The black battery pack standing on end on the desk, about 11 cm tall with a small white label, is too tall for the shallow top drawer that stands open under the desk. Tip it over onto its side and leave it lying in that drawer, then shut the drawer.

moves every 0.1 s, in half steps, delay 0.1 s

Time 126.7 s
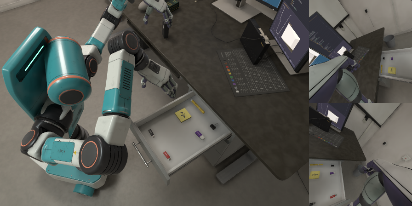C556 R507659376499600500598501480093t515490622i521603619m504605623r487605619l472601598e469639300 L506662472497600501403497524093t515510622i521397619m504395623r487394619l472398598e443679505

hold
L496502505501502498500
L493510514503504497500
L489520532507508492500
R498498499 L483532547512512490500
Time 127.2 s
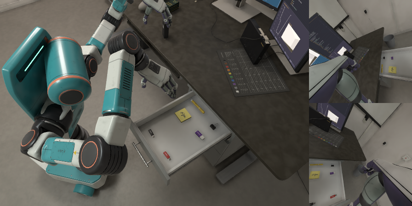C556 R507659376499600500598501480093t515490622i521603619m504605623r487605619l472601598e469639300 L505664474500600503403499526093t515510622i521397619m504395623r487394619l472398598e443682505

L478540560515516486500e493578495
L475546570517520483500e472578496
L473548575519520481500e467580492
L476548572520520480500e461576490
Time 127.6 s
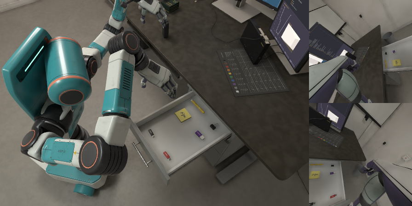C556 R507659376499600500598501480093t515490622i521603619m504605623r487605619l472601598e469639300 L501673488513598514408507539093t515510622i521397619m504395623r487394619l472398598e442699504

L478550567521522482500e452566491
L479548565521522482500e446558489
L480544561520522480500e445550487
L482542557520522480500e441544485
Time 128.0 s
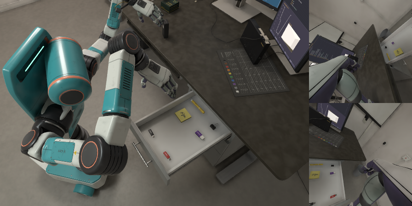C556 R507659376499600500598501480093t515490622i521603619m504605623r487605619l472601598e469639300 L497683503531592525417513554093t515510622i521397619m504395623r487394619l472398598e432715502

L484542556521520482500e441536487
L487540553521520482500e455536484
L489540547520522480500
L493538544520522480500
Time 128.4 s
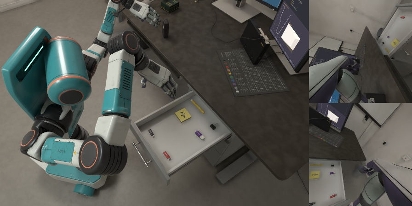C556 R507659376498600500598501480093t515490622i521603619m504605623r487605619l472601598e469639300 L494692515548582532429514569093t515510622i521397619m504395623r487394619l472398598e420724498

L494536540519520481500
L495534537519520481500
L499534533520522480500
L500534530520522480500
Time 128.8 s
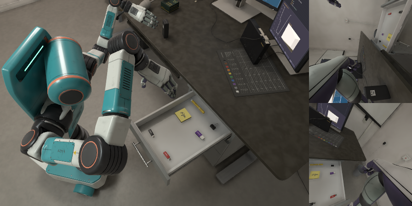C556 R507659376499600500598501480093t515490622i521603619m504605623r487605619l472601598e469639300 L494699523565568534444513582093t515510622i521397619m504395623r487394619l472398598e418732493

L501532528519520481500
L504528525519520481500
L505528521519522481500
L506528519520522480500
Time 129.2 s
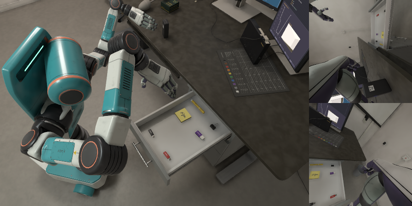C556 R507659376499600500598501480093t515490622i521603619m504605623r487605619l472601598e469639300 L495705529580552531460507591093t515510622i521397619m504395623r487394619l472398598e419736490

L507524515519520481500
L507518511516516485500
R497498501 L504512508513512488500
R501500503 L504508506510508491500
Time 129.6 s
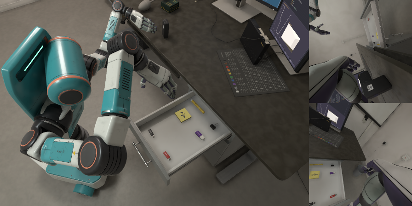C556 R506659376499600500598501480093t515490622i521603619m504605623r487605619l472601598e469639300 L497710531590537524474499597093t515510622i521397619m504395623r487394619l472398598e421738489

L501504503506506496500
L499500502
hold
R500498500
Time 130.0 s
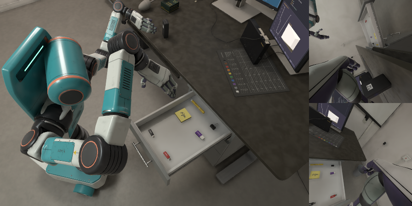C556 R506659377499600500598501480093t515490622i521603619m504605623r487605619l472601598e469639300 L497711532592533523477496597093t515510622i521397619m504395623r487394619l472398598e421737489

R501500496
L501498498
hold
Lt500498500i500501501m500502500r500502500l500501501
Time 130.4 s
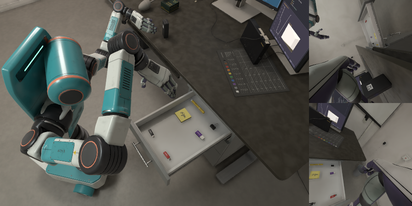C556 R507659376499600500598501480093t515490622i521603619m504605623r487605619l472601598e469639300 L497711532591534522478496597093t515510622i521397619m504395623r487394619l472398598e421737489

L506504500500498500500t500495500i500504501m500505500r500505500l500503502
L516508502500496500500t500492500i500508502m500508500r500508500l500506503
L533512503500496500500t500490500i500509503m500505500r500510500
L545518505500496500500t500492501i500502501m500502500r500504500
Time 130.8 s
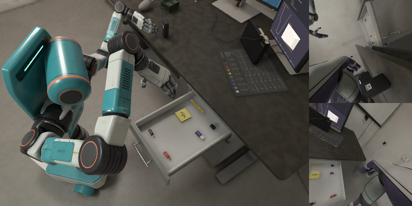C556 R507659376499600500598501480093t515490622i521603619m504605623r487605619l472601598e469639300 L500712532591534524476496597086t515503622i521402621m504401623r488401620l472403601e422738489

L550520507500496500500t500500499i500503501m500501500r500499500l500498499
L549520511t500499500m500504500r500501500l500499500
L543514511t500492500i500504501m500503500l500502501
L533512508t501477499i500510501m500506500r500503500l501504502
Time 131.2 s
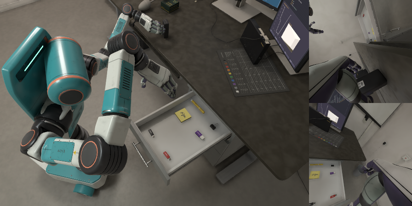C556 R507659376499600500598501480093t515490622i521603619m504605623r487605619l472601598e469639300 L511717534591534526474496596078t515499622i521407622m504404623r488404620l472403601e426737489

L522506504t502466496i499516502m500509500
L512504502t500505500i500499500m500502500l500499500
Lt499521500i500492499m500498500l500501500
Lt499527500i500491499
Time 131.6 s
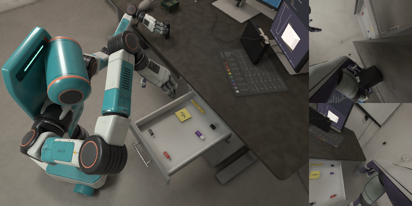C556 R507659376499600500598501480093t515490622i521603619m504605623r487605619l472601598e469639300 L515718535591534526474496596056t516483622i521413623m504410623r488406620l472406602e429736490

Lt499511499i500496499l500501500
Lt500501500l500501501
Lt500497500
hold
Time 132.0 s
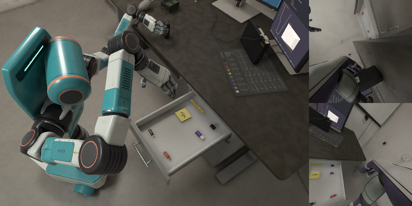C556 R507659376499600500598501480093t515490622i521603619m504605623r487605619l472601598e469639300 L515718535591534526474496596077t515500622i521407622m504407623r488406620l472407603e429736490

L501498496500498500500t500498500i500510501m500503500r500503500l500497499
L506498489500496500500t500496500i500512501m500505500r500504500l500499500
L507498487t500496500i500511501m500505500r500504500l500503501
L505498493501498498500t500496500i500507500m500505500r500504500
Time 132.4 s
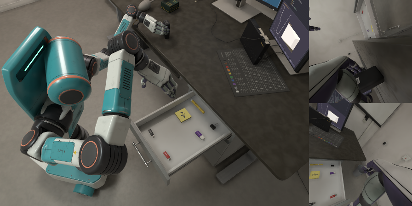C556 R507659376499600500598501480093t515490622i521603619m504605623r487605619l472601598e469639300 L516718534590534527472496596067t515496622i521417623m504411623r488409620l472407603e429737489

R500498500 Lt500496500i500506500m500505500r500504500
Li500505500m500505500r500504500
Lt500496500i500505500m500505500r500504500
Lt500496500i500502500m500505500r500504500
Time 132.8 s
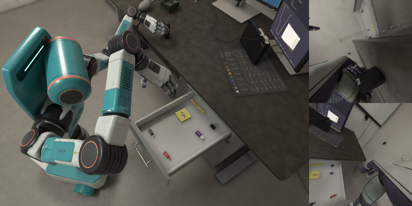C556 R507659376499600500598501480093t515490622i521603619m504605623r487605619l472601598e469639300 L517718533590533528471496596056t515492622i521423623m504417623r488414620l472411604e429738488

Lt500496500i500499500m500505500r500504500
R498500499 Lt500496500m500505500r500505500
Lt500499500m500505500r500505500l500496499
Lt500501500m500505500r500505500
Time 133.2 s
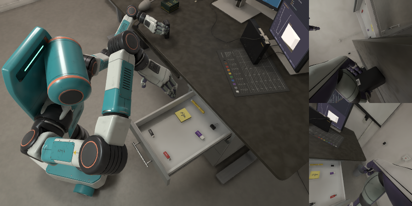C556 R507659376499600500598501480093t515490622i521603619m504605623r487605619l472601598e469639300 L517718533590533528471496596049t515487622i521423623m504423623r488419620l472410604e429737488

Lm500505500r500505500
Lt500493499i500503500m500502499r500507500
Lt501480497i500509499m500504499r500506500l500501500
Lt502470493i500515498m500507498
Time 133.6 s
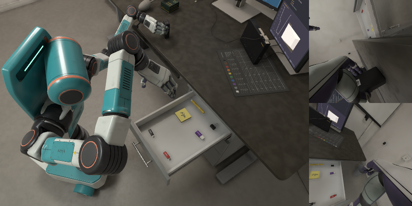C556 R507659376499600500598501480093t515490622i521603619m504605623r487605619l472601598e469639300 L517718533590533528471496596047t515487622i521425623m504425623r488426620l472407603e429737488

Lt502470492i500515497m500509497r500506499
Lt502469491i499516497m500511497r500507498l500497499
Lt502470492i499517497l500495498
L501498498l500497499
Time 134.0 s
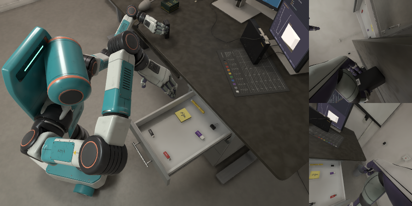C556 R507659376499600500598501480093t515490622i521603619m504605623r487605619l472601598e469639300 L517718533590533528471496596044t515485622i521426623m504425623r487426620l472406602e429737488

L501490498497500501500r501505499
L501480498
L504468495494496504500
L509460486489492507500t500469491l500501501
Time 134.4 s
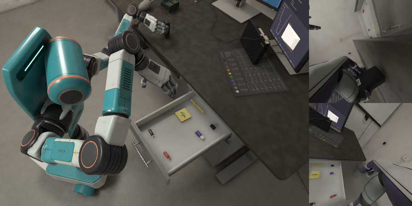C556 R507659376499600500598501480093t515490622i521603619m504605623r487605619l472601598e469639300 L517715533589535528471497596044t517485622i520426623m504426623r488426619l472404601e429737489

L517464470483486511500
L526470456480484514500
L539476439478484515500
L546482425478482515500t499469491l500501501
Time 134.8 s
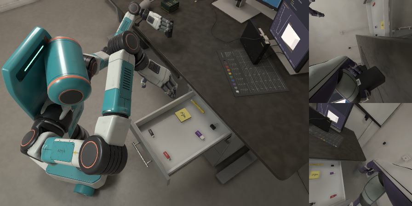C556 R507659376499600500598501480093t515490622i521603619m504605623r487605619l472601598e469639300 L522709526582547532461507592044t517485622i520426623m504426623r488426619l472405602e431735490

L549486416479482516500
L551486412480484514500
L550486407481486512500
L547490404481486512500l500501501
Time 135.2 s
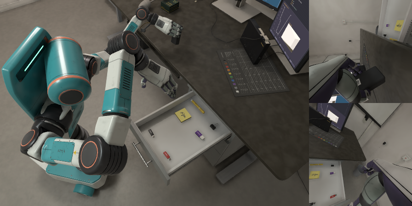C556 R507659376499600500598501480093t515490622i521603619m504605623r487605619l472601598e469639300 L534707508571562533448515584044t516485622i520426623m504426623r488426619l472406602e434735490

L545494404481486512500
L543494403481488510500
L541496402481488510500t499469491l500501501
L539496402481488512500
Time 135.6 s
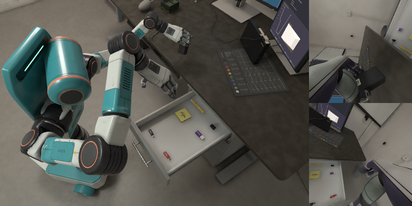C556 R507659376499600500598501480093t515490622i521603619m504605623r487605619l472601598e469639300 L544706487561573531437521575044t516485622i520426623m504426623r488426619l472407603e439732490

L538500399483488513500
L534502400483486511500t499469491i500516497l501502501e551480493
L530502398481486510500e557488484
L528504399481486512500e562492475
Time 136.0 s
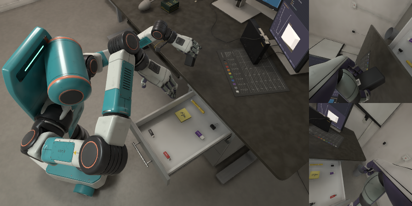C556 R507659376499600500598501480093t515490622i521603619m504605623r487605619l472601598e469639300 L552708465551582526428524565044t515485622i521426623m504426623r488426619l472409604e449727491

L524508398480486514500e563498465
L519512399480486514500l500501501e564508453
L511516398480486514500
L505518398478484513500
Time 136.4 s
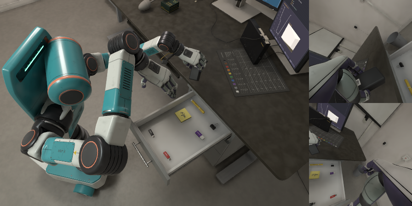C556 R507659376499600500598501480093t515490622i521603619m504605623r487605619l472601598e469639300 L557711442539590519418524552044t515485622i521426623m504426623r488426619l472411604e463726483

L498522399478484513500
L491528401478484515500l500501500
L482534407475484517500
L475540415475482517500
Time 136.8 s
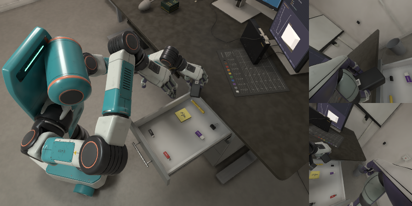C556 R507659376499600500598501480093t515490622i521603619m504605623r487605619l472601598e469639300 L556718420526596507410522537044t515485622i521426623m504426623r488426619l472412604e474732469

L469550425477482517500l500497499
L463556431477482517500
R499498502 L456562444476482519500l500496499
L455568454476482519500
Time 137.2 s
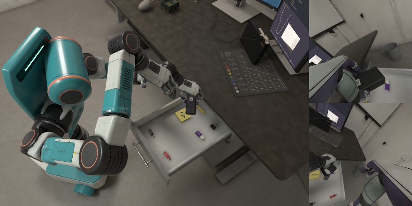C556 R507659376498600500598501480093t515490622i521603619m504605623r487605619l472601598e469639300 L548730403513599491403515521044t514485622i521426623m504426623r488426619l472409604e474741457

L454576462477482517500
L456582467478482515500
L460588475479484516500r500504499l500501500
L464592483483486513500
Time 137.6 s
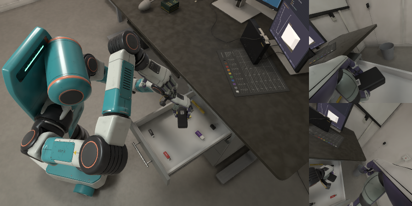C556 R507659376498600500598501480093t515490622i521603619m504605623r487605619l472601598e469639300 L538748395503597475400504505044t514485622i521426623m504426623r488426619l472408603e462753451

L470596489488490509500
L477598492492494506500l500497499
L484592496l500495498
L490582499
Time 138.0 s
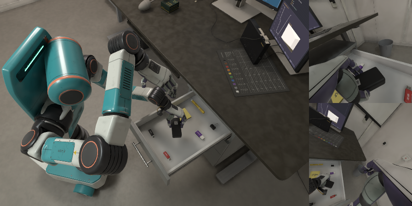C556 R507659376498600500598501480093t515490622i521603619m504605623r487605619l472601598e469639300 L532770392499594466400498498044t514485622i521426623m504426623r488425619l472407603e446761449

L496566501l500499500
L497552501
L497534501
L498518499
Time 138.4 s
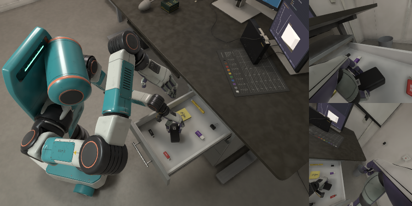C556 R507659376499600500598501480093t515490622i521603619m504605623r487605619l472601598e469639300 L531784392499594466400498498044t514485622i521426623m504426623r487425619l472405602e438763449

Lt502469490l500501501
L500500500
L500498500
hold
Lt503470491l500501501
hold
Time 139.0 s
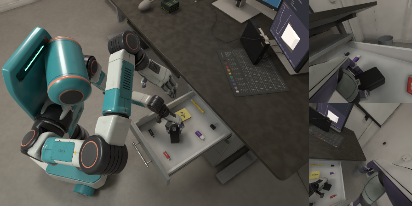C556 R507659376499600500598501480093t515490622i521603619m504605623r487605619l472601598e469639300 L531786392499594466400498498044t514485622i521426623m504425623r487425619l472406602e437763449

hold
L500496500
Lr500504500l500501501
hold
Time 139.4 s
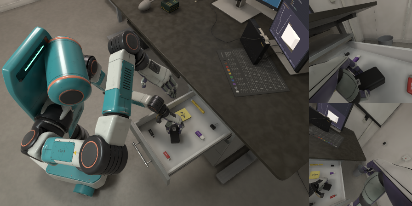C556 R507659376499600500598501480093t515490622i521603619m504605623r487605619l472601598e469639300 L531786392499594466400498498044t515485622i521426623m504426623r488425619l472407603e437763449

hold
hold
R500500500 L498500499r500505499l500501501
L499504502
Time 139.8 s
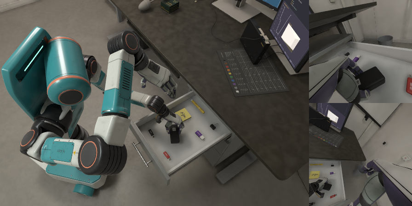C556 R507659376499600500598501480093t515490622i521603619m504605623r487605619l472601598e469639300 L531786392499594466400498498044t515485622i521426623m504426623r487425620l472408603e437763449

L499508502
L499508502
L500508500l500502501
L499508497
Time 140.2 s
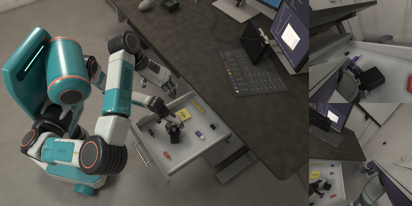C556 R507659376499600500598501480093t515490622i521603619m504605623r487605619l472601598e469639300 L531788392499594466400498498044t515485622i521426623m504426623r487426619l472409604e436763449

L499508497
L500506500
L499508502l500502500
L499508502
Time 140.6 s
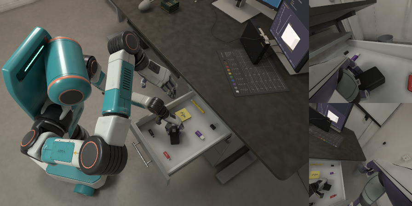C556 R507659376499600500598501480093t515490622i521603619m504605623r487605619l472601598e469639300 L531790392499594466400498498044t515485622i521426623m504426623r487426619l472411604e436764448

L500508500t501470490l501500500
L500508500l500495499
L500498500
Lt500470491i500517497l500499500
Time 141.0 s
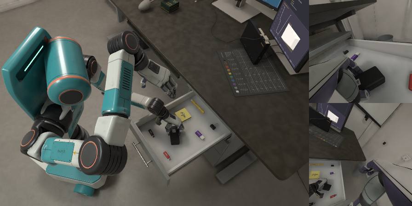C556 R506659376499600500598501480093t515490622i521603619m504605623r487605619l472601598e469639300 L531791392500594466400499498044t515485622i521426623m504426623r487426619l472411604e435764448

hold
L498498499
hold
Ll500501501
Lt500477494i500513498m501508498r500503500
Lt500492499i500504500m500503500r500501500l500501500
Lt500501500i500499500m500499500r500499500l500499500
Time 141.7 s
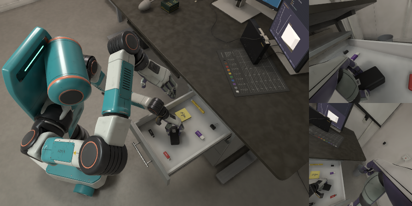C556 R507659376499600500598501480093t515490622i521603619m504605623r487605619l472601598e469639300 L531791392499594466400498498044t515485622i521425623m504425623r487425620l472411604e435764448

Ll500498499
Li500499500m500499500r500499500
Lt500500499i500499500m500499500r500499500l500498499
Lt500503500i500497500m500497500r500497500l500497499
Lt500505500i500494500m500493500r500493500l500495498
Lt500507500i500491500m500491500r500490500l500493497
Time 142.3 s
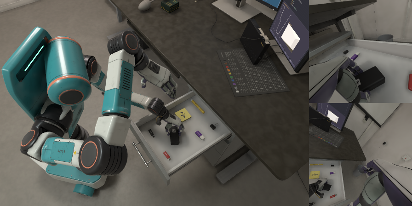C556 R507659376499600500598501480093t515490622i521603619m504605623r487605619l472601598e469639300 L531791392499594466400498498051t515488622i521422623m504422623r487422620l472407603e435764448

Lt500507500i500490500m500490500r500489500l500493496
Lt500504500
Ll500498499
Li500499500
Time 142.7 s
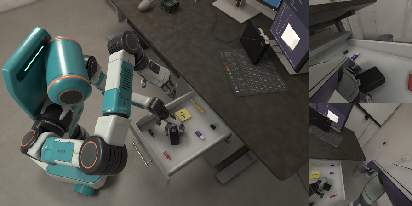C556 R507659376499600500598501480093t515490622i521603619m504605623r487605619l472601598e469639300 L531791392499594466400498498070t515496622i521411623m504411623r487410620l472400599e436764448

Ll500501501
Lt500499500l500502501
L498490499l500502501
L496476499501500498500l500502501
L494458494504498495500l500502501
L489444483506498489500l500502501
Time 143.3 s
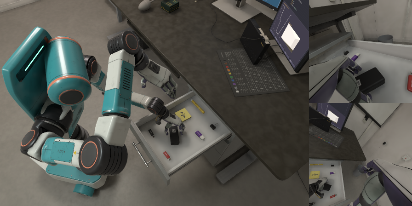C556 R507659376499600500598501480093t515490622i521603619m504605623r487605619l472601598e469639300 L530789392500594466400499498069t515495622i521410623m504411623r487410620l472402600e436764448

L481436470508498484500l500502501
L471434456511496481500l500502501
L461444442512496479500l500502501
L457456429512496479500l500502501
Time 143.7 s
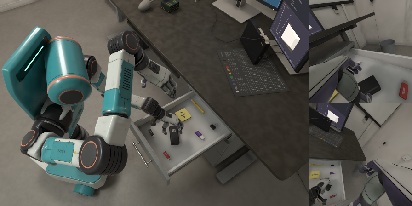C556 R507659376498600500598501480093t515490622i521603619m504605623r487605619l472601598e469639300 L527775386511596473401510496069t515495622i521410623m504411623r487410620l472405602e435765443

L454470422511496481500l500502501e494508457
L452480419511498481500l500503501e508502471
L451488417509498482500e523500476
L450494414508498484500e535498474
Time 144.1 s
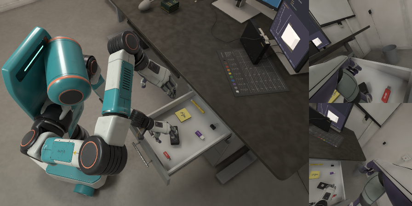C556 R507659376499600500598501480093t515490622i521603619m504605623r487605619l472601598e469639300 L518768369527595482404526495069t515495622i521410623m504411623r487410620l472407603e434767434

L450502414511498483500l501501501e517500457
L450508414511496483500l501502501e492504440
L449512416509496482500l500501501e481504434
L452518419509498482500l500499500e480502438
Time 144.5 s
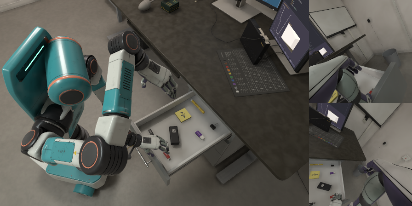C556 R507659376498600500598501480093t515490622i521603619m504605623r487605619l472601598e469639300 L507767351540591490408539495069t515494622i521410623m504411623r487410620l472409604e437767424

L456532422511498483500l500499500e480500442
L459542424511498481500e501494445
L467554433511498481500e531488456
L475564444508498484500e550484461
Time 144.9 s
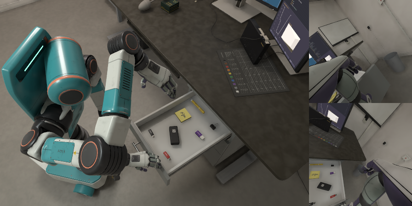C556 R507659376499600500598501480093t515490622i521603619m504605623r487605619l472601598e469639300 L498774333553585498415553496069t515495622i521410623m504411623r487410620l472409604e434767411

L486566463507498487500e548484466
L495560479505498493500e537484475
L500544489501500496500e524488485
L501528498e515494495
